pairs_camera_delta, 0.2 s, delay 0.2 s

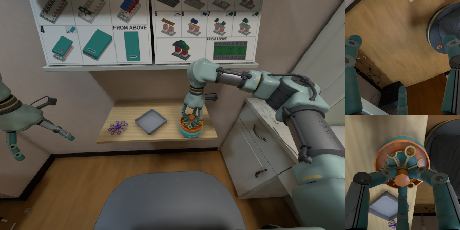R 99 11 584, 0 72 69, -46 62 -64, 24, tips 0 -21 146, 17 10 146, -17 10 146. L -467 88 432, 0 72 70, 100 -3 3, 142, tips 0 82 147, 71 -41 147, -71 -41 147. Base. Head -3 44. Camera 515, 0 -72 -70

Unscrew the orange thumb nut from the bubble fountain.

R: position x=+0 y=+0 z=+0 rotation rx=-0.1 ry=-9.2 rz=-8.8 grip=-15 thumb thumb_x=+0 thumb_y=+10 thumb_z=-4 index index_x=-11 index_y=-7 index_z=-5 middle middle_x=+10 middle_y=-6 middle_z=-5 | L: position x=+0 y=+0 z=+0 | base forward=+0 left=+0 turn_left=+0.0
